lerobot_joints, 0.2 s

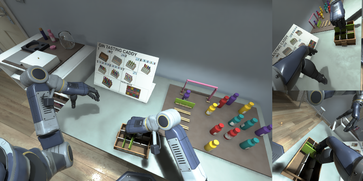R joints -13 4 -16 106 34 -85 -50, 322 49 98, 1 6 -100, 10 99 6, 0, tips 16 40 124, 24 54 126, 7 52 125, -10 43 56, -22 42 51. L joints 43 29 -13 97 50 -115 -65, 427 300 183, 0 0 -100, -50 87 0, 96, tips 15 12 123, 21 -106 124, 4 -106 125, -13 -107 122, -28 -104 102. Torso joints 635. Base. Camera 107 11 711, 63 8 -78, 12 -99 0
{"right_j1.pos": -12.9, "right_j2.pos": 4.4, "right_j3.pos": -16.1, "right_j4.pos": 106.1, "right_j5.pos": 33.8, "right_j6.pos": -85.0, "right_j7.pos": -50.5, "right_grip.pos": 0, "right_thumb_x.pos": 16.3, "right_thumb_y.pos": 40.5, "right_thumb_z.pos": 123.8, "right_index_x.pos": 23.8, "right_index_y.pos": 54.4, "right_index_z.pos": 125.7, "right_middle_x.pos": 6.6, "right_middle_y.pos": 52.4, "right_middle_z.pos": 124.9, "right_ring_x.pos": -10.4, "right_ring_y.pos": 43.4, "right_ring_z.pos": 55.5, "right_little_x.pos": -21.9, "right_little_y.pos": 41.9, "right_little_z.pos": 50.8, "left_j1.pos": 43.0, "left_j2.pos": 29.1, "left_j3.pos": -13.4, "left_j4.pos": 96.5, "left_j5.pos": 49.6, "left_j6.pos": -115.4, "left_j7.pos": -65.2, "left_grip.pos": 100, "left_thumb_x.pos": 15.0, "left_thumb_y.pos": 12.0, "left_thumb_z.pos": 123.1, "left_index_x.pos": 21.1, "left_index_y.pos": -105.7, "left_index_z.pos": 124.2, "left_middle_x.pos": 4.0, "left_middle_y.pos": -106.2, "left_middle_z.pos": 125.3, "left_ring_x.pos": -12.6, "left_ring_y.pos": -106.9, "left_ring_z.pos": 121.5, "left_little_x.pos": -28.2, "left_little_y.pos": -104.4, "left_little_z.pos": 102.2, "t1.pos": 634.7, "forward.pos": 0.0, "left.pos": 0.0, "turn_left.pos": 0.0}

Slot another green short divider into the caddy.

{"right_j1.pos": -12.5, "right_j2.pos": 3.8, "right_j3.pos": -15.8, "right_j4.pos": 105.2, "right_j5.pos": 34.3, "right_j6.pos": -83.7, "right_j7.pos": -52.0, "right_grip.pos": 0, "right_thumb_x.pos": 16.0, "right_thumb_y.pos": 50.3, "right_thumb_z.pos": 120.8, "right_index_x.pos": 22.7, "right_index_y.pos": 48.3, "right_index_z.pos": 123.0, "right_middle_x.pos": 5.5, "right_middle_y.pos": 47.1, "right_middle_z.pos": 122.5, "right_ring_x.pos": -10.2, "right_ring_y.pos": 42.9, "right_ring_z.pos": 55.5, "right_little_x.pos": -21.4, "right_little_y.pos": 41.8, "right_little_z.pos": 50.7, "left_j1.pos": 43.0, "left_j2.pos": 29.2, "left_j3.pos": -13.4, "left_j4.pos": 96.4, "left_j5.pos": 49.5, "left_j6.pos": -115.3, "left_j7.pos": -65.2, "left_grip.pos": 100, "left_thumb_x.pos": 15.0, "left_thumb_y.pos": 12.0, "left_thumb_z.pos": 123.1, "left_index_x.pos": 21.1, "left_index_y.pos": -105.7, "left_index_z.pos": 124.2, "left_middle_x.pos": 4.0, "left_middle_y.pos": -106.2, "left_middle_z.pos": 125.3, "left_ring_x.pos": -12.6, "left_ring_y.pos": -106.9, "left_ring_z.pos": 121.5, "left_little_x.pos": -28.2, "left_little_y.pos": -104.4, "left_little_z.pos": 102.2, "t1.pos": 634.6, "forward.pos": 0.0, "left.pos": 0.1, "turn_left.pos": 0.0}
